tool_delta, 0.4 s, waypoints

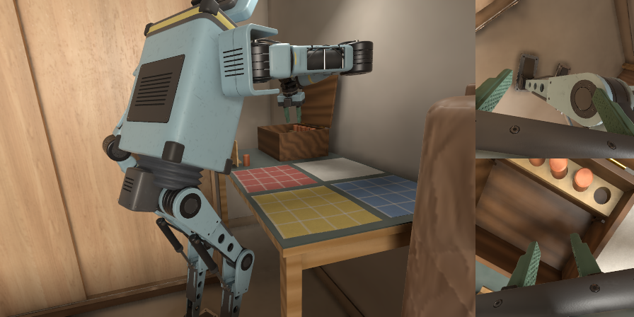R 250 122 1158, 16 96 23, 83 0 -56, 42. L -284 610 1112, 48 87 -10, 72 -46 -51, 110. Base. Camera 1073, -1 24 97, 100 6 0

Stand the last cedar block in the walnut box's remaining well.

R452466487514500452500 L500500500 B500500500
